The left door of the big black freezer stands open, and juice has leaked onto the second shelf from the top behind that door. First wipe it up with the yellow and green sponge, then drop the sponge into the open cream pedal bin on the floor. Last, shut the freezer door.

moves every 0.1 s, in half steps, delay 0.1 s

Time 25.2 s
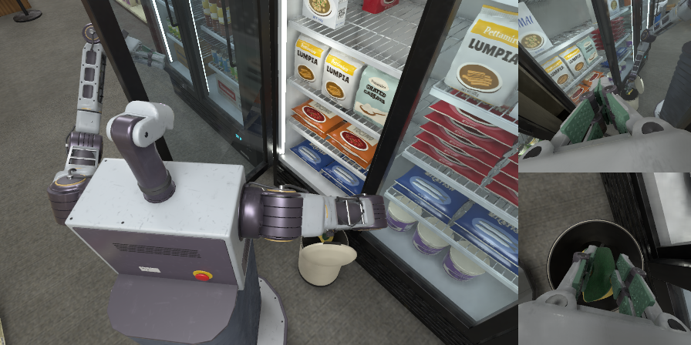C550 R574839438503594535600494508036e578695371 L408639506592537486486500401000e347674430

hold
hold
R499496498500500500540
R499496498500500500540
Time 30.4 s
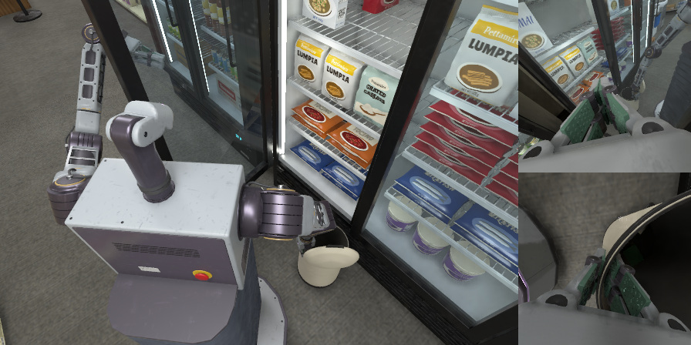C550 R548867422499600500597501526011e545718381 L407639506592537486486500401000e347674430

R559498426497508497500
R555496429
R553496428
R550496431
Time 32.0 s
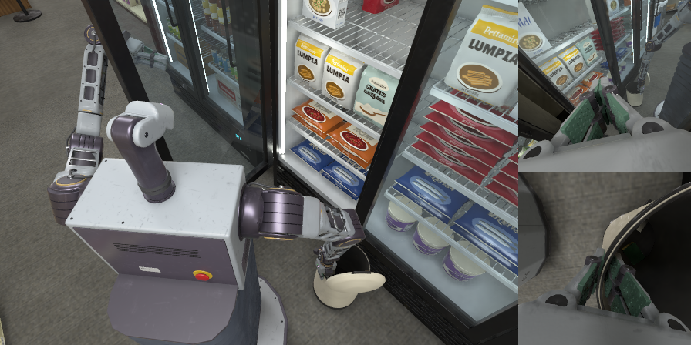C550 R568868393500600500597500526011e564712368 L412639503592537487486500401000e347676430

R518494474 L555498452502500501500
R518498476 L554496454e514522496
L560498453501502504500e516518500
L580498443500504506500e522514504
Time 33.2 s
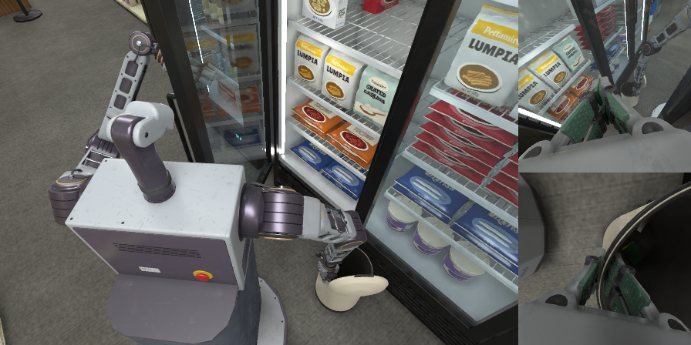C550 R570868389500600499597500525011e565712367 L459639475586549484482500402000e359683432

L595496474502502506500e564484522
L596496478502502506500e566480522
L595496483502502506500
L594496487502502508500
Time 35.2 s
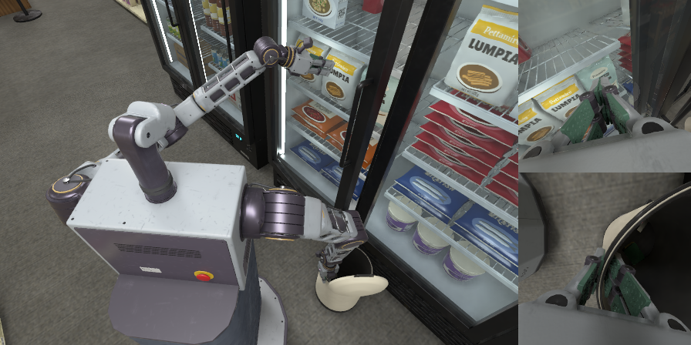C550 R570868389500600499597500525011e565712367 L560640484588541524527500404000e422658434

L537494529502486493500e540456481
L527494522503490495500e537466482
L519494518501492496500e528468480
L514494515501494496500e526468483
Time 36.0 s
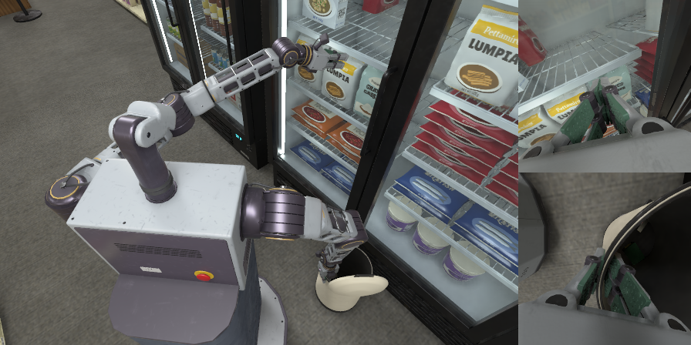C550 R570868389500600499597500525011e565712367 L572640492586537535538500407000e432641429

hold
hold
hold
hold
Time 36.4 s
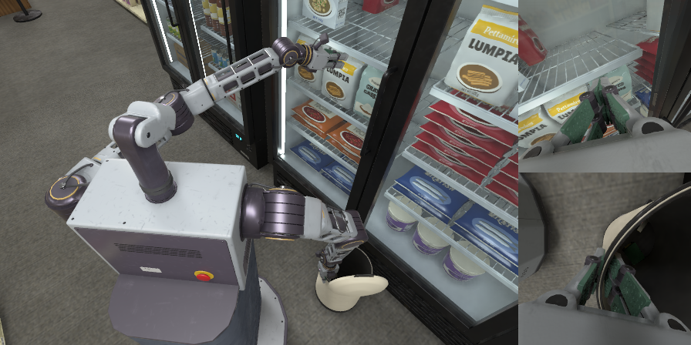C550 R570868389500600499597500525011e565712367 L572640492586537535538500407000e432640428

L494494493
L492492492
hold
hold
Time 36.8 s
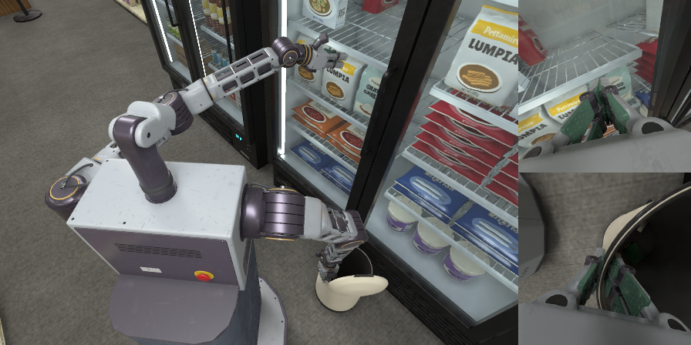C550 R570868389500600499597500525011e565712367 L571639492586537535538500407000e432640429

hold
R501490504 L491496488
R493490514 L481496482
R480490534 L464496474
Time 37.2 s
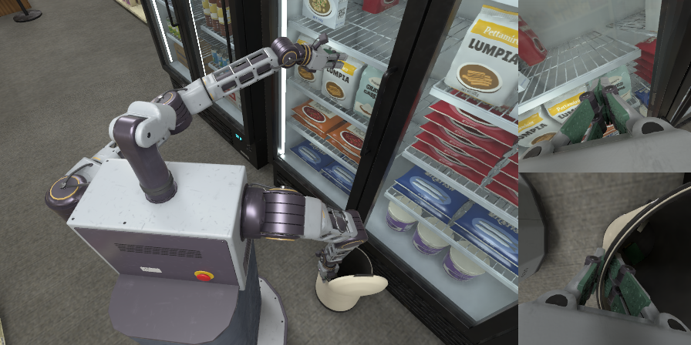C550 R570868390500600499597500525011e565712367 L571639491586537535538500407000e430640430

R469488548 L452496467500500500525
R461488562 L444496461
R457478563500504500500 L440498462500500500540
R453478571 L439498465500500500532
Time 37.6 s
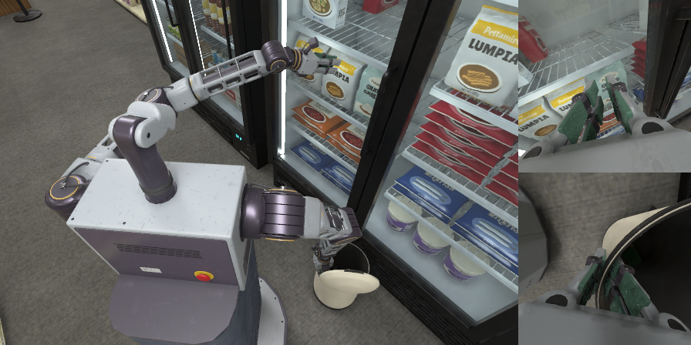C550 R565868399501600499598500520009e561713371 L561639484586536536538500408026e418641436

R453480571502496501500 L436498470500500500536
R459484569 L434498470
R458484567504496501500 L434498470498502501539
R456484568 L436498470
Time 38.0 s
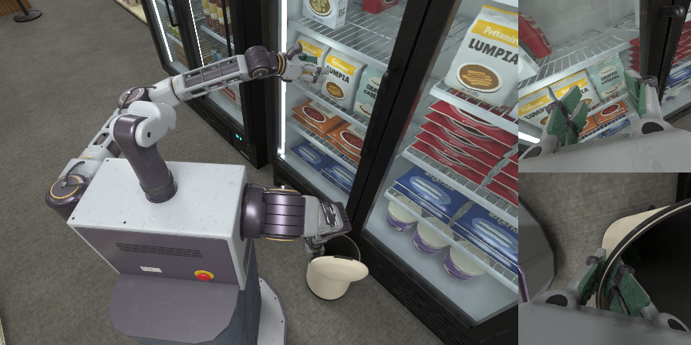C550 R556867413501600497598500518009e555715377 L548639479586536536539501408076e402642441

R456484568 L436498472500502500531
R463486564 L441496472
R469488554506494500500 L446496475
R479490537 L460496482
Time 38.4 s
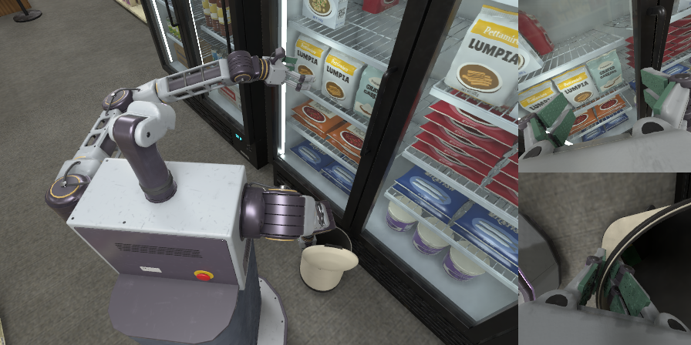C550 R548867425500600497598500517009e544718382 L535640474586536536538500407112e389645443

R487500522504494499540 L474496486
R497500511502494499540
R502496501502496499540 L495498495
R499496496502498499530
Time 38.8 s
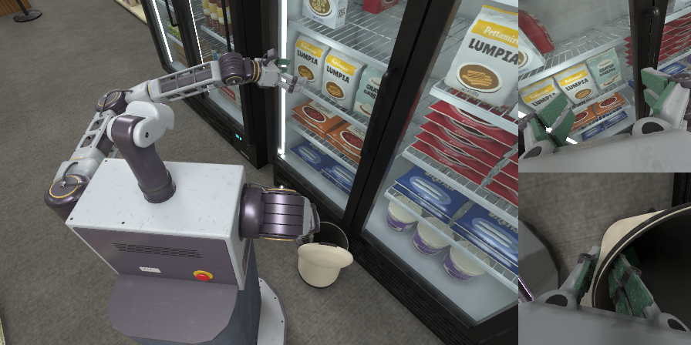C550 R547868430501600499598500519036e532722383 L530639472586536535538500407112e383645443

R499496496502498499500
hold
hold
hold
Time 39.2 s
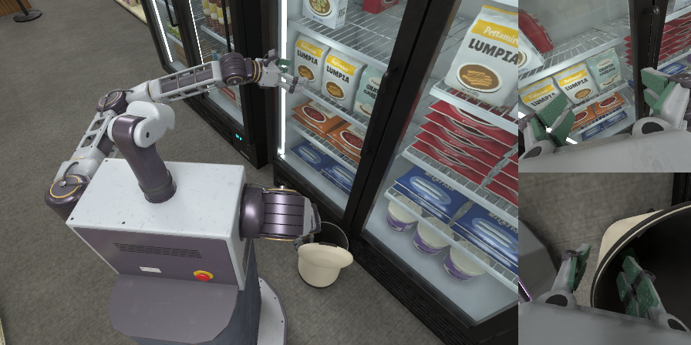C550 R547868429501600499598500520056e533722383 L531640472586536535538500407112e384645443

hold
hold
L498496501
hold
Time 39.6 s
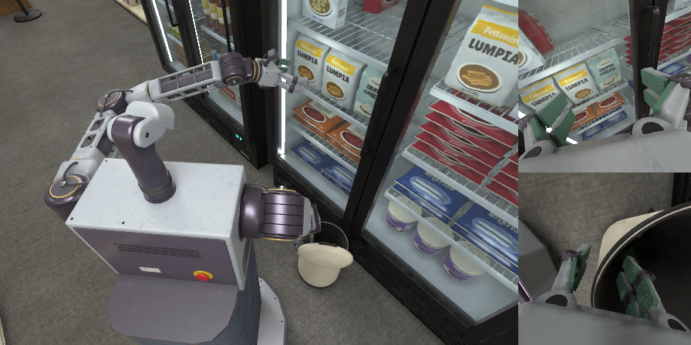C550 R546868429501600499598499520056e533722383 L531640472586536535538500407112e384645443

hold
hold
R497484503500500500505
R494472502
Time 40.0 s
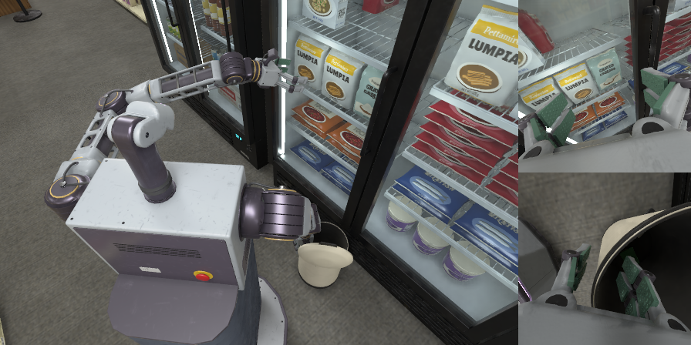C550 R546868429501600499598500520056e533722383 L531640472586536535538500407112e384645443

R497462497
R495456489
R494452493e563448527
R495444495500500500516e555444527
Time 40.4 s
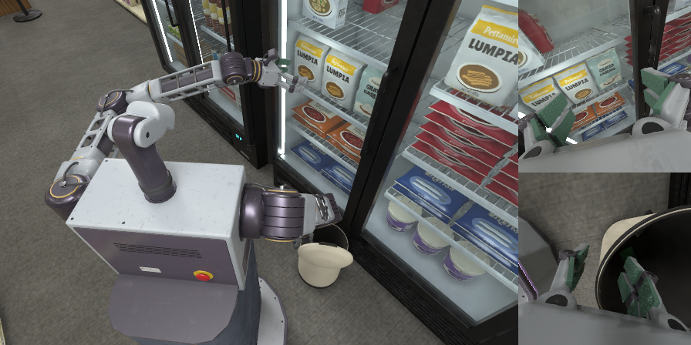C550 R545861429501600500598499520061e548713386 L531640472586536535538500407112e384645443

R497432497e558438524
R499420498498500501526
R504412499e570434498
R509404502499500502527e574436482
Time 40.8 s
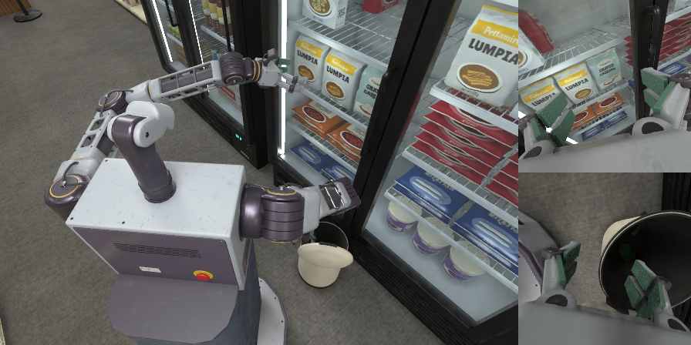C550 R545847429501600500598499520093e561700391 L531640472586536535538500407112e384645443

R511404503
R511412503500500500500
R506432500
R504456501
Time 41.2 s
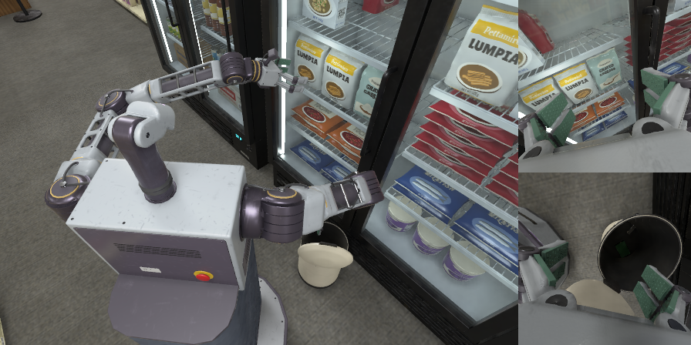C550 R548829429501600500598499520112e576686387 L531640472586536535538500407112e384645443

R500478500 L498498499
hold
R500496500
hold
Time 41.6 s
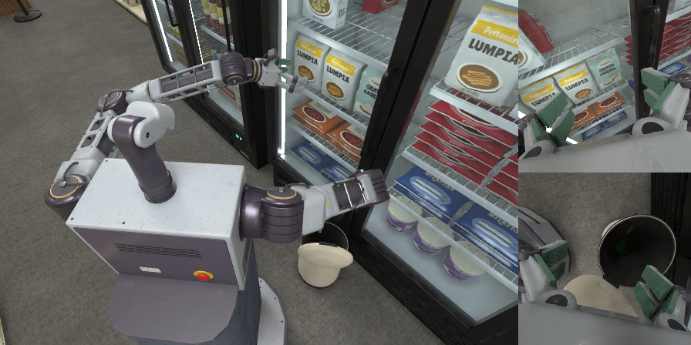C550 R548825429500600500598500520112e579683385 L531640473586536535538500407112e384645443

hold
hold
hold
hold
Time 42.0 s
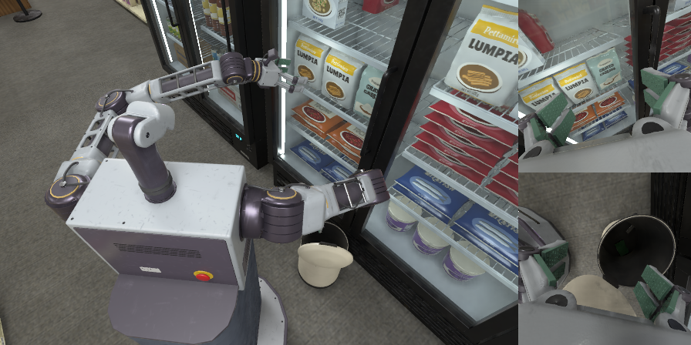C550 R548825430500600500598500520112e579683385 L531640472586536535538500407112e384645443

hold
hold
hold
hold
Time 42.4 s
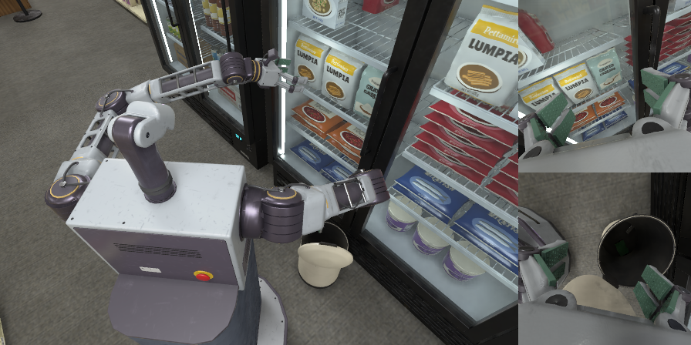C550 R548825430500600500598500520112e579683385 L531640472586536535538500407112e384645443

hold
hold
hold
hold
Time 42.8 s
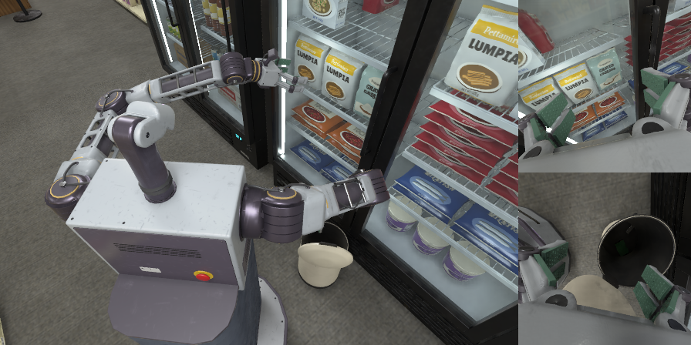C550 R548825430500600500598500520112e579683385 L531640472586536535538500407112e384645443

done
